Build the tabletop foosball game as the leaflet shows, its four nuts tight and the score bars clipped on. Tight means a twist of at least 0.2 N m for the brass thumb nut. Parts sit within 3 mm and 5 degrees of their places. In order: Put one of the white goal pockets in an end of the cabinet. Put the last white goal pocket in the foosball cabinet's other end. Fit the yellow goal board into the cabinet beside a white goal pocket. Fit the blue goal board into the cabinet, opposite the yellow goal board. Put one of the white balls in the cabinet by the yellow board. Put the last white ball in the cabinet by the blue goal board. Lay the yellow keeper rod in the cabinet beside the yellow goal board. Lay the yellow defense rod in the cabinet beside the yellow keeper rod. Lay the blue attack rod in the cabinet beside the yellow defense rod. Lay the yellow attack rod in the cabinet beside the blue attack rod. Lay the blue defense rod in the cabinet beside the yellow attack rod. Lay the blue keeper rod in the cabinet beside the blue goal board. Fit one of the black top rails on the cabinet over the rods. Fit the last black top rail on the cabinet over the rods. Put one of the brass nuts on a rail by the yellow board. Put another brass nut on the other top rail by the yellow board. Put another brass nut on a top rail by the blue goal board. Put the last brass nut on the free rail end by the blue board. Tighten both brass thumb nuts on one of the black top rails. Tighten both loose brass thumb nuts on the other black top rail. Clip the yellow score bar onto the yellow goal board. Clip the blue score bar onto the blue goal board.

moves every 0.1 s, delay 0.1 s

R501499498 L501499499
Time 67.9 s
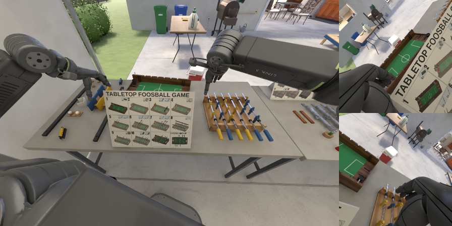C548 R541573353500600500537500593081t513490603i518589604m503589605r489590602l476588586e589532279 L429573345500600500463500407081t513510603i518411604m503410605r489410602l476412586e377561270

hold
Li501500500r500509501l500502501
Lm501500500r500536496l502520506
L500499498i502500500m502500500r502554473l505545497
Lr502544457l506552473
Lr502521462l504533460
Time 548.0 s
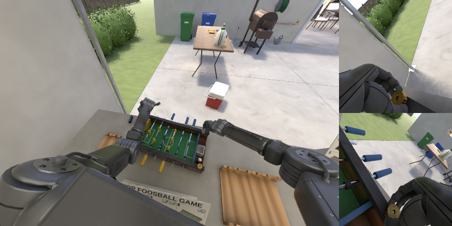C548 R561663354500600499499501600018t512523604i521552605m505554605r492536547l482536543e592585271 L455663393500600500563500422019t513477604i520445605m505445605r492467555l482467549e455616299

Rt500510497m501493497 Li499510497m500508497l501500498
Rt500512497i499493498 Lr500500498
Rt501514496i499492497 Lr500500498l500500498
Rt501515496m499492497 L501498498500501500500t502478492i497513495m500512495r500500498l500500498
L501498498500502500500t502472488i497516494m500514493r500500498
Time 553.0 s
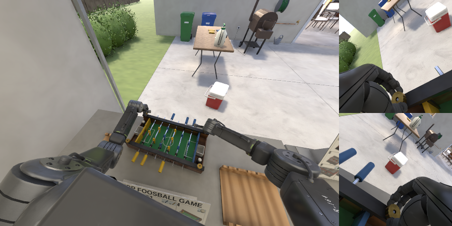C548 R560663354499600500546501589015t508524603i522550605m504554605r492536547l482536543e586590273 L455663393500600501490501401016t514476604i520448605m505446605r492464547l482465543e436616296

R501499499500516499500
R501499499500513500500
R501499499500509500500t513528488i495486494
R501499498500508500500
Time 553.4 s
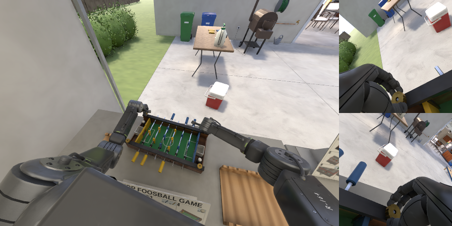C548 R560663355499600500563500578015t508524603i522550605m504554605r492536547l482536543e582591274 L455663393500600501490501401016t514476604i520448605m506446605r492464547l482465543e436616296

R501499498500507500500
R500499498500500500500t515528487 L500499498500500500500
hold
hold
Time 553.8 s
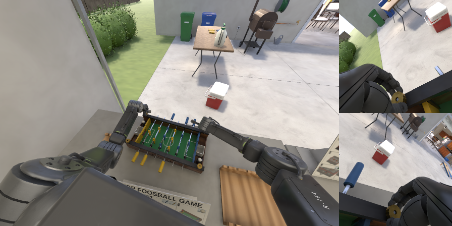C548 R560663355499600500566500575016t508524603i520551605m503554605r492536547l482536543e580591275 L455663392500600501490501401016t514476604i520449605m505446605r492464547l482465543e436616296

R501499498500499500500
hold
Rt512525490i498487495m501487494 Lt495478491i498510496m500512495
R500499498500497500500t506511498i499495499m501494498 L499499499500497500500t496490497i499504498m500505498
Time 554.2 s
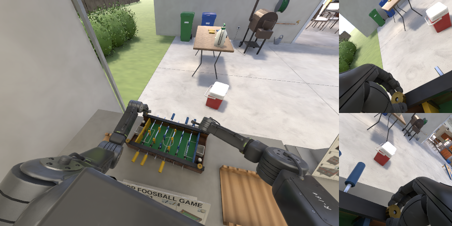C548 R560663355499600500564500577016t509524603i520551605m503554605r492536547l482536543e581591275 L456663393500600501490501400016t513476604i520449605m505446605r492464547l482465543e437616296

R500499499500493499500t500499500i500501500m500501500 L499499499499493500500t500501500i500499500m500499500
R500498499500490499500i499501500 L500498499499490500500
R500498499500487499500t500498500i499502500m499501500 L500498499500487500500t499501500i500499500m500498500
R500497498500486500500t501498500i499502500m500502500 L501497499500486500500t499502500i500498500m500498500
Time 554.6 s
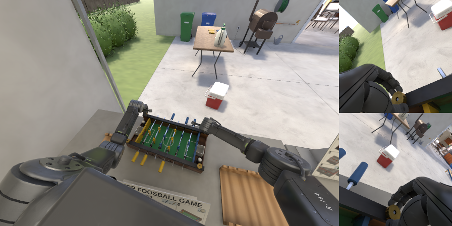C548 R560663355500600500558500581020t508522604i520552606m503556605r492536547l482536543e582591274 L455662393500600500498500400020t514478604i520447605m506444605r492464547l482465543e438616296

R500495498500486500500t501496500i499505500m500504500 L501495498500486500500t499504500i500495500m500496500
R500491497500489501500t502492500i500513499m501510500r500500503l500500502 L501490498500489501500t499510500i500489500m500491500r500502502l500502502
R500487498t503490500i500515499m501512500r500498505l501498504 L502486497t499511500i500487500m500489500r500501505l500501504
R500482498t503492501i500511500m501508500r500497504l501498505 L501481497r500501504
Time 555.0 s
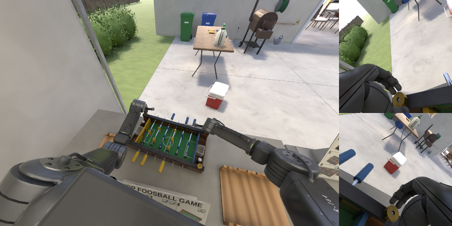C548 R560661355500600500546500589034t510516604i519561605m504562605r492536549l482535544e586590273 L455661393500600500512500401033t513484604i520439605m506438605r492466548l482466544e441617296

R500478499i500504500m501504500r500498504l500499503e508488502 L500478497r500500503l500500502
R501482499m501501500r500499504l500500502 L499481498r500499503l500501504
R500488499r500500503 Lr500500503
Rl500500501
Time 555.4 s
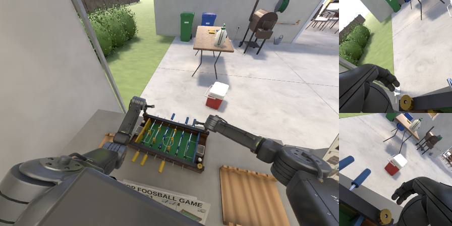C548 R560655355500600500545500589046t512509605i519569605m505569605r492533554l482534548e589586273 L455655392499600500514500401046t513490604i520432605m506431605r492466553l482467548e441617296

Rl500500501 Lr500500502
Lr500500501
hold
Rl500499501
hold
R501500500
hold
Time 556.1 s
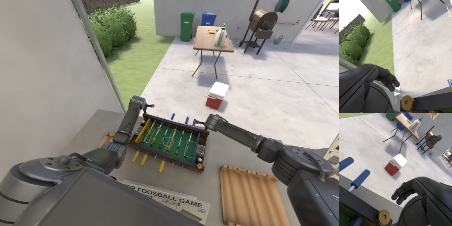C548 R560655355500600500545500589046t512509605i519568605m505569605r492534555l482533550e589586273 L455654392499600500514500401046t513491604i520432605m506431605r492466555l482467550e441617296

hold
Rl501500500
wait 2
B500502500
B498509500
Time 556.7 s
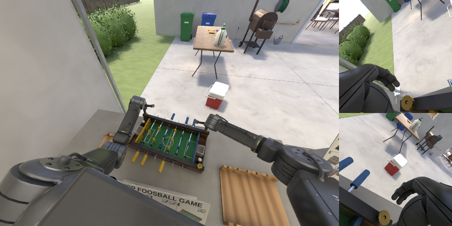C548 R560655355500600500545500589046t512509605i519568605m505569605r492534555l482533550e589586273 L455654392499600500514500401046t513491604i520432605m506431605r492466555l482467550e441617296

B496521500
L498500499500500499500 B494534500
B492545500
R495499500 B491553501
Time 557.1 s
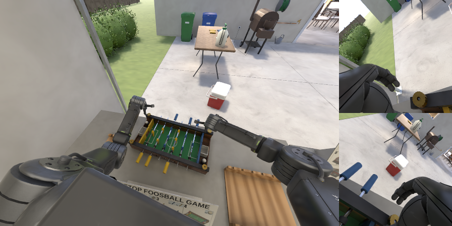C548 R559655355499600500545500589046t512509605i519568605m505569605r492534555l482533550e589586273 L454654392499600500514500401046t513491604i520432605m506431605r492466555l482467550e441617296

B490558501
B490559500
B490557500
B491552500
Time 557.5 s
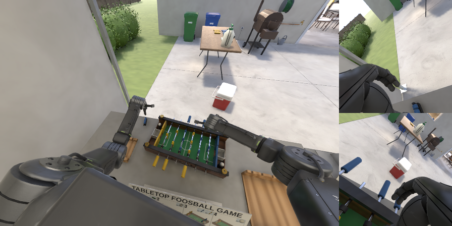C548 R560655355500600500545500589046t512509605i519568605m505569605r492534555l482533550e593586272 L456654392500600500514500401046t513491604i520432605m506431605r492466555l482467550e444617295

B492544501
B494534500
B496522500
hold
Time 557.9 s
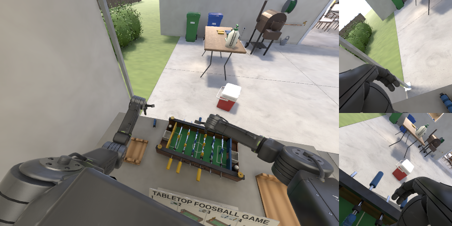C548 R561655355500600500545500589046t512509605i519568605m505569605r492534555l482533550e592586272 L457655392500600500514500401046t513491604i520432605m506431605r492466555l482467550e444617295

hold
hold
hold
hold
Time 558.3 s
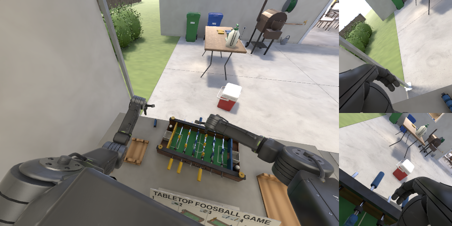C548 R560655355499600500545500589046t512509605i519568605m505569605r492534555l482533550e588586273 L456654392500600500514500401046t513491604i520432605m506431605r492466555l482467550e440617296

hold
hold
hold
hold
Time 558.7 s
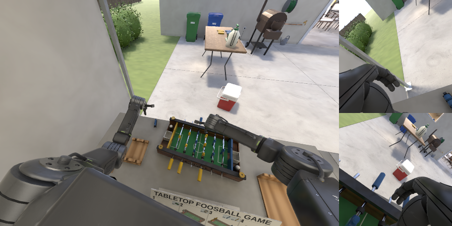C548 R560655355500600500545500589046t512509605i519568605m505569605r492534555l482533550e589586273 L456654392500600500514500401046t513491604i520432605m506431605r492466555l482467550e441617296

hold
hold
R501499497500499500500m500499500 L501499497500501500500t500499500i500501500m500501500
R510499488500493500500t500501500i500499500 L507499487500505500500t500496500i500502500m500502499
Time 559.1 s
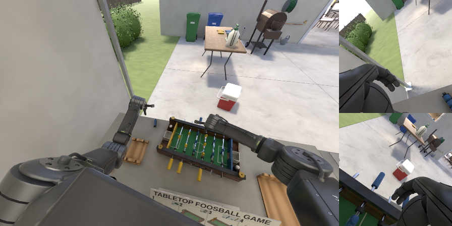C548 R560655355500600500545500589046t512509605i519568605m505569605r492534555l482533550e589586273 L456654392500600500514500401046t513490604i520432605m506431605r492466555l482467550e441617296

R522499477500485500500t501509499i500496500m500496499r500500499l500500499 L514499474500510500500t500487499i499506500m499506499r500500499l501500499
R535499459500476500500t500502500i500498500m500498500r500500501l500500501 L522499455500517500500t500497500i500502500m500502500r500500501l501500500
R542499444500469500500t501507499i500496500m500496499r500501500l500500499e560483448 L528498440500522500500t501489498i499506499m500506499r500500499l501499499
R544499431500466500500t500499500i501500500m500500501r500500501l500500501e561477439 L531499429500526500500t500505500i500499500m500499500r500500501l500500501
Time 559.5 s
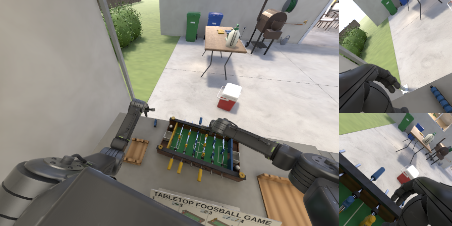C548 R567655347500600500529500596039t513514604i519566605m505566605r492534555l482533550e597584267 L460654383500600500502500400035t513483604i520436605m505435605r492466555l482467549e439620290

R541498425500466501500t500499500e555472436 L533500424500528500500
R537498421500468501500i500501500 L534500421499529499500t499507501m500497501
R533498419499469501500 L535500420499529499500
R530499420499471501500 L535500422499528499500
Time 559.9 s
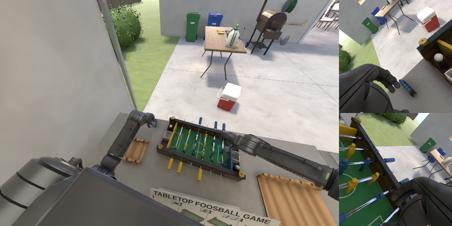C548 R580655324501600501492499600040t513514604i520566605m505566606r492534556l482533550e616577247 L470654360499600501472501404039t513487604i520435605m505435605r492466555l482467550e431625274

R527500422499474501500 L534500426499527499500
R523501428500478501500 L531501435499525499500
R519502436500482501500 L528503444498522499500
R513502449499486501500 L522503455499517500500
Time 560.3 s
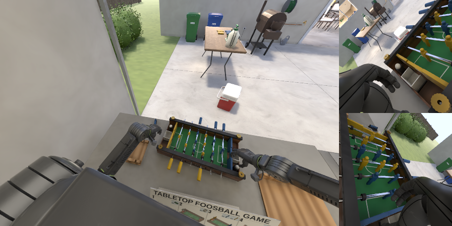C548 R589655300501600501464499593040t513513604i520566605m505566606r492534556l482533551e624567227 L481654338500600501445501417040t512487604i520435605m505434605r492466555l482467550e424625261

R509502462499490501500e504483478 L515502466499513500500
R505501477499494500500e502490487 L508501479
Re501496492 L503500489499504499500
hold
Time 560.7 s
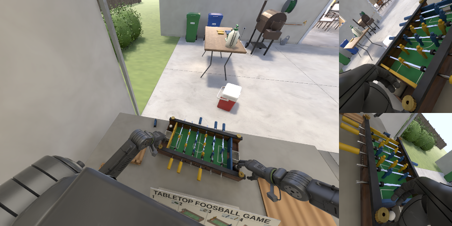C548 R592655288500600501454499589040t513513604i520566605m505566606r492534556l482533551e626562218 L486655327500600501434500425040t512487604i520435605m505434605r492466555l482467550e421624256

hold
hold
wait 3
R498499500 L498500500
R497499500
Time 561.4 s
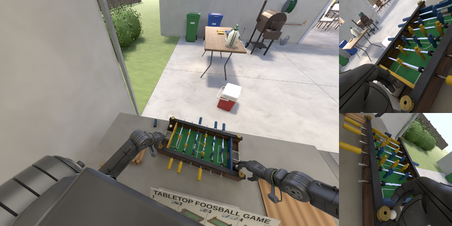C548 R592655288500600500453500588040t513513604i520566605m505566606r492534556l482533551e626561218 L486655326500600500433500425040t512487604i520435605m505434605r492466555l482467550e420624255

hold
L499500500
hold
hold
Re500502497
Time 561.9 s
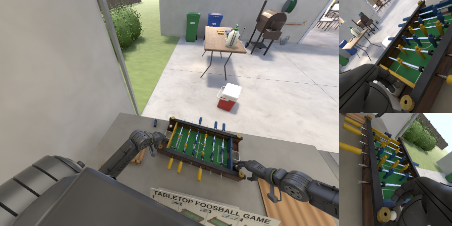C548 R592655288500600500453500588040t513513604i520566605m505566606r492534556l482533551e626562218 L486655327500600500433500425040t512487604i520435605m505434605r492466555l482467550e420624256

Re499509492
Re498515487
Re497518484 L499500499
Re496520483
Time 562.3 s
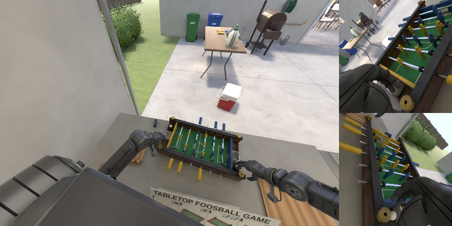C548 R592655288500600500453500588040t513513604i520566605m505566606r492534556l482533551e626564215 L486655327500600500433500425040t512487604i520435605m505434605r492466555l482467550e420624256

Re496518484
Re495519485
Re495517486
Re494518486
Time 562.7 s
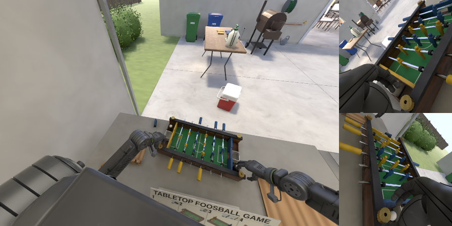C548 R592655288500600500453500588040t513513604i520566605m505566606r492534556l482533551e624570210 L486655327500600500433500425040t512487604i520435605m505434605r492466555l482467550e420624256

Re494517487
Re492520487
Re491522486
Re489524485
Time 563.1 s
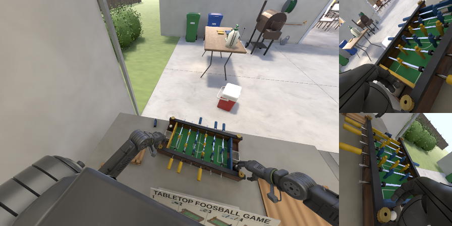C548 R592655288500600500453500588040t513513604i520566605m505566606r492534556l482533551e622576206 L486655327500600500433500425040t512487604i520435605m505434605r492466555l482467550e420624256

Re487527485
Re484530485
Re481533484
Re476538484
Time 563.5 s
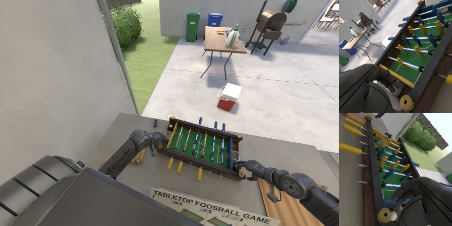C548 R592655288500600500453500588040t513513604i520566605m505566606r492534556l482533551e619584201 L486655327500600500433500425040t512487604i520435605m505434605r492466555l482467550e420624256

Re470543485
Re470540488
R500500499500500500500
hold
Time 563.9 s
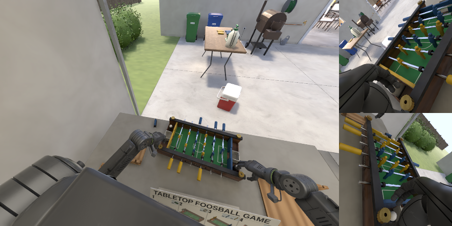C548 R592655288500600500453500588040t513513604i520566605m505566606r492534556l482533551e610596196 L486655327500600500433500425040t512487604i520435605m505434605r492466555l482467550e420624256

hold
hold
hold
R499499500500489500500 L499501499500492500500
R499499500500476500500 L499504499500483500500
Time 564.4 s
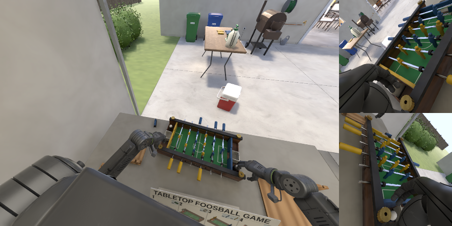C548 R592655288500600500453500588040t513513604i520566605m505566606r492534556l482533551e608599196 L486655327500600500433500425040t512487604i520435605m505434605r492466555l482467550e420624256

R500500500500463499500 L500506499500473500500
R500500500501455500500 L500508500500468500500e534510475
R499500500501450500500 L500508499500469501500e527507482
R498500500501448501500e508497542 L499509499500474501500e516504491
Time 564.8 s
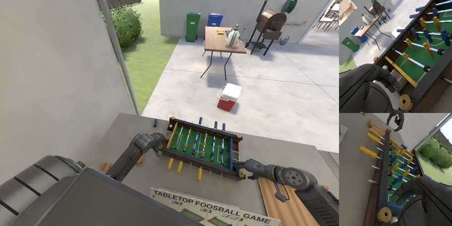C548 R592656288500600500427501568040t513513604i520566605m505566606r492534556l482533551e610599202 L486657327501600499453500412040t512487604i520435605m505434605r492466555l482467550e428626250

R497500501500448500500e513488547 L499511499501483501500e505501497
R498501501500448500500e515481550 L498512500501491500500e497500501
R499501500500448500500e514475552 L499510499e495499502
R499501500500448500500e514467555
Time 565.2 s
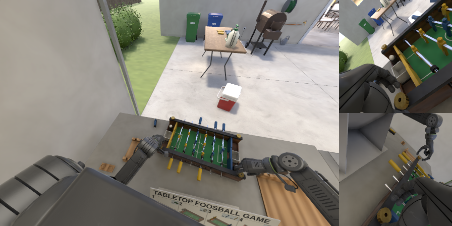C548 R591656288500600501401500516040t513513604i520566605m505566606r492534556l482533551e613596216 L486660327500600500475500403040t512487604i520435605m505434605r492466555l482467550e431627247

R499500499500448500500e513457559
R499501499500448499500e509451561
R501501499500448499500e502450563
R502501499500448499500e494455561
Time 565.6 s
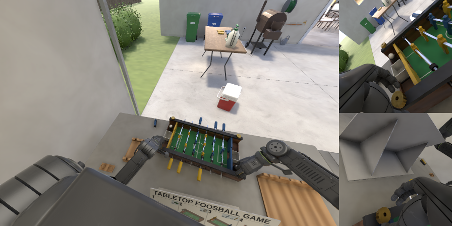C548 R590657288499600501409499458040t513513604i520566605m505566606r492534556l482533551e617585234 L486662326500600500476500403040t512487604i520435605m505434605r492466555l482467550e430627247

R503500499499449499500e487461558
R503500499499451499500e484467549
R502500499499456499500e482473544
R500501499500463499500e483479536
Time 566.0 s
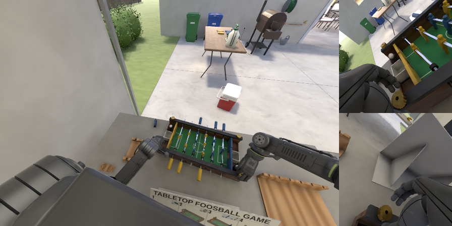C548 R591658288498600501446500416040t513513604i520566605m505566606r492534556l482533551e615571251 L486662326500600500476500403040t512487604i520435605m505434605r492466555l482467550e430627247

R499506500500474499500
R499511500500485499500
R500510500
R500506499
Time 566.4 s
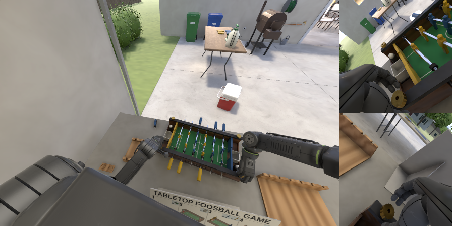C548 R591659288499600500478500403040t513513604i520566605m505566606r492534556l482533551e611566260 L486662326500600500476500403040t512487604i520435605m505434605r492466555l482467550e431627247

hold
hold
hold
R499501497500501500500t500505500i500495500m500494499 L499500499500501500500t500495500i500504500m500505500
R499503495500503500500 L499500499500503500500
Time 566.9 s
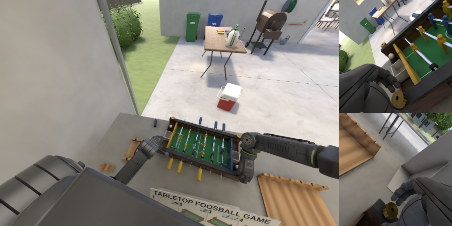C548 R591661288499600500480500402040t513513604i520566605m505566606r492534556l482533551e610567261 L486662326500600500476500403040t512487604i520435605m505434605r492466555l482467550e430627247

R499503495500504500500t500505500m500494500 L499501499500504500500t500495500i500504500m500505500
R500501497500504500500t500504500i500496500m500495500 L499500499500504500500t500496500i500504500m500505500
R500500498500504500500t500504500i500496500m500495500 L499500499500504500500t500496500i500504500m500505500
R500500499500505500500t500504500i500496500m500495500 L499500499500505500500t500496500i500504500m500505500
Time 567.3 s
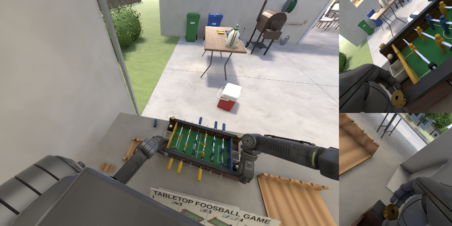C548 R591662287499600500476500403028t513519604i520560605m505559605r492534556l482533551e611568260 L486662326500600500472500404030t513482604i520440605m505440605r492466555l482467550e429627248

R500500499500506500500t500504500i500496500m500495500 L500499499500506500500t500496500i500504500m500505500
R500499499500510500500t500499500i500496500m500495500 L500499499500510500500t500496500i500504500m500501500
R500499499500523500500i500496500m500495500e506501491 L500499499500528500500t500496500i500504500
R500500499500538500500i500496500m500500499 L500500499500548500500t500501500i500505500
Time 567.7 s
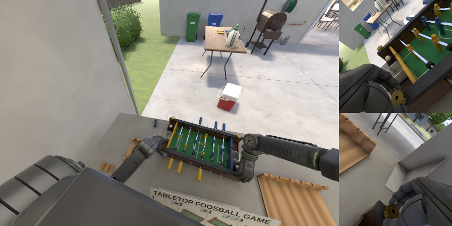C548 R591662287499600500470499405021t512521605i520555605m505554606r492534556l482533551e611568259 L486662326500600500466500406021t513478605i520444605m505444606r492466555l482467550e427626249

R500500499500550500500i500495500m500501499 L500500499500564499500t500495499i500501500m500505499l500500499
R499500500500555500500i500495500e517502470 L499500500499570499500t500489497i499503499m500507498r500500498l500500498
R500500500500557500500t501505499i500499499m500497499l500500499 L497499500499572499500t501483495i499504498m500509497l501500498e461452577
R500499500501557500500t501511498i499498499m500494499r500500498l500500498 L495498502499572499500t499484495i499505498m500507497r500500497l501500498
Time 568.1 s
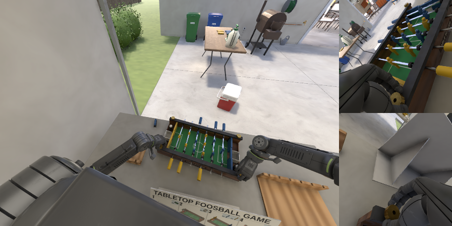C548 R592662287500600500430500429021t512519605i520551606m505554605r492534556l482533551e616569253 L487662326499600500418499443019t514478605i520447605m505446605r492466555l482467549e409616268

R500499500501557500500t501516496i499495497m500492497 L496498502499572499500i500503499l501500498e504475559
R500499500501557500500t501515496i499493498m500491497r500500497l501500498 L498498502499572499500t496487496r500500498e520486553
R500499499501557501500i499492497m499490496l501501498e514499454 L500498502499573498500t495488496r500500498l500500498e529485556
R500499499501557501500r500500498 L500498502499574498500m499508497r500500498l500500498e534478562
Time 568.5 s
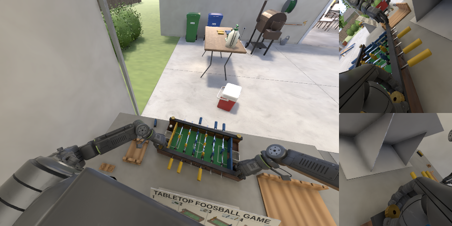C548 R591662287501600500401501485018t513522604i520551605m506554605r492534554l482533548e621568240 L486663326498600500402498519016t517476604i520448605m506445605r492466552l483467547e407606288

R501499499501557501500i498493498r500500498l500500498 L501498501499574499500e539470564
R501500499500555501500r500500498l500500498e507494465 L501498501499570499500t494487496m500506498r500500498l500499498e541462563
R501499499501540501500 L501497501499550500500e533468547
Rr500500498l500500498
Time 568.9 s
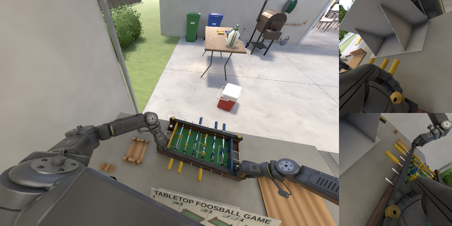C548 R592662287501600500412501547017t513522604i520551605m504553605r492534551l482533546e625567227 L486663325500600500447500585016t517477604i520449604m505447605r492466550l482467545e418598307

L501498501500511501500t493486496r499499498l500499499
L502498500
R501499498500501500500r500501498l500501499 Lt493488496m499508497
hold
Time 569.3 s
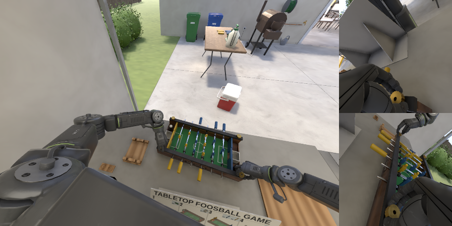C548 R592662287500600501422499563017t513522604i520551605m504553606r492534549l482533544e625566224 L486662326500600500469500595017t515475604i520448605m506445606r491465548l482466543e423593314

hold
R501500498
L501499499
Rt500513497r499501499l500501499
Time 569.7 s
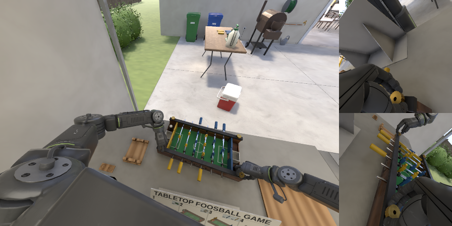C548 R592662287500600501423500563017t513522604i520551605m504554606r492534548l482534544e625566223 L486662326499600500469500595017t514476604i520448605m505445606r491465548l482466543e423593313

hold
hold
L500499499
hold
